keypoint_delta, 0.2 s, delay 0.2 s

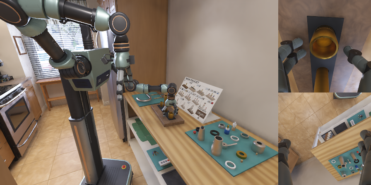R -66 184 509, 0 100 0, 16 0 99, 126, tips 0 -75 146, 12 74 147, -12 74 147. L 224 584 961, -2 100 9, -97 0 -23, 74, tips 0 45 146, 12 -49 147, -12 -44 147. Base. Camera 1498, -2 37 93, 100 5 0

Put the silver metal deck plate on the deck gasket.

R500500500500499501500500501 L513451513508501479499501477t500500500i500504500m500499500 B500500500
